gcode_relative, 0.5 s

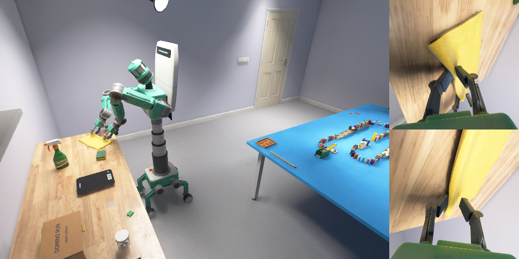R 560 -122 190, 65 11 -75, 67 37 64, 26. L 480 27 190, 70 -5 -71, 68 36 64, 8. Base. Camera 549 1780 1103, -42 -78 -46, -88 47 0

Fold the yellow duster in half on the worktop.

T1 G91 G1 X-5.9 Y-1.8 Z14.2 A-1.1 B0.1 C1.5 S30.4
T2 G91 G1 X-4.4 Y0.9 Z13.5 A0.7 B0.3 C-1.5 S30.2
